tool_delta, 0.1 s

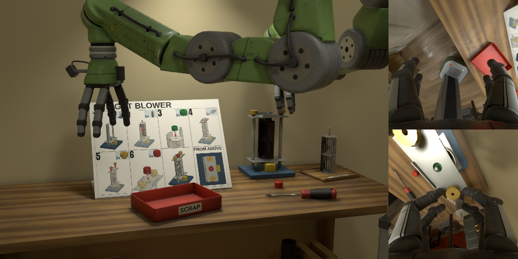R 315 222 1626, 14 99 -4, 30 0 95, 35, tips 18 -25 147, 18 26 147, -18 25 146, -18 -25 146. L -201 185 1074, 0 100 0, 30 0 96, 126, tips 18 74 147, 18 -74 147, -18 -74 147, -18 74 147. Base. Camera 1298, 0 18 98, 100 0 0

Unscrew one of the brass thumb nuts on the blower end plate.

R500500497500500500500i500500500m500499500r500500500 B500500500
